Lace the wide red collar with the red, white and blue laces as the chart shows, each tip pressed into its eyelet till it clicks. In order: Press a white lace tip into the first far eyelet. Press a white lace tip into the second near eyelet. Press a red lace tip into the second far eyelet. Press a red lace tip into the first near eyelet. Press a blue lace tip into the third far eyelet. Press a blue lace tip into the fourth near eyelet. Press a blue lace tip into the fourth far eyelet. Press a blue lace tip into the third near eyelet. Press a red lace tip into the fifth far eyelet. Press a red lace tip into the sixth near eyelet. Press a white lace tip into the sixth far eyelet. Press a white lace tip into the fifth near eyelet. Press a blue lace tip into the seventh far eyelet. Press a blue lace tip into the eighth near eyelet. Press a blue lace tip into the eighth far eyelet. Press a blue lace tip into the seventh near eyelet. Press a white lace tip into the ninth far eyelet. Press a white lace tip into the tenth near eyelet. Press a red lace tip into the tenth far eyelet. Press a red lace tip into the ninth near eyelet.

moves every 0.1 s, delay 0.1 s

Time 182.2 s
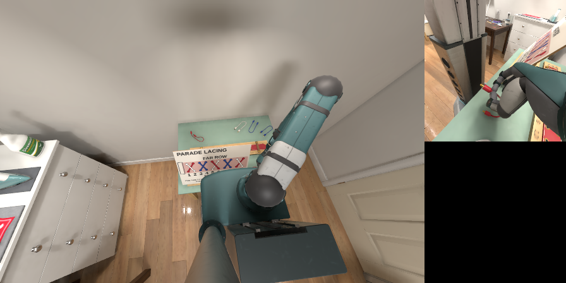C563 R580710310523584450404511473000t519535606i521549608m506545565e584579332 E494563

R500441503478531478500t500506497i501492495
R497450507478529478500t500507497
R497461512478527478500
R497474522478525478500
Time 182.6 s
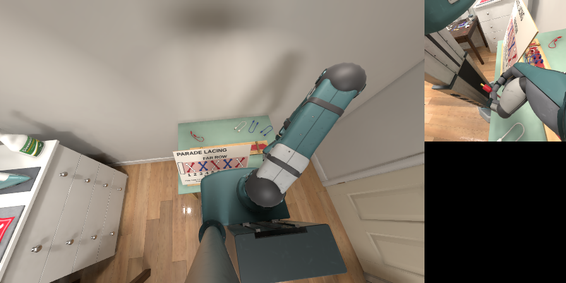C563 R581686310516558420409539510000t518535606i520548608m506545563e581564325 E494563

R497484531478523477500i501492494
R496494540479521476500
R496499546480520475500
R497500549480520475500
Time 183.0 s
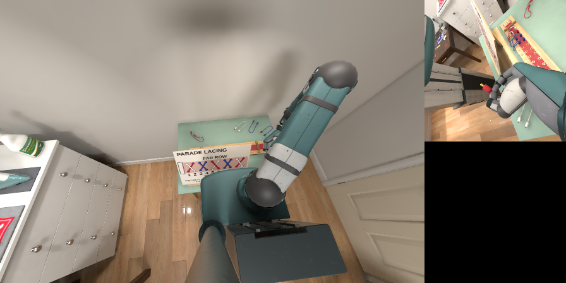C563 R579677319502531405429568521000t518535606i520548608m506545563e578567329 E494563

R497501550481520474500
R498501549482520473500
R498500546482521473500
R499500539482522472500
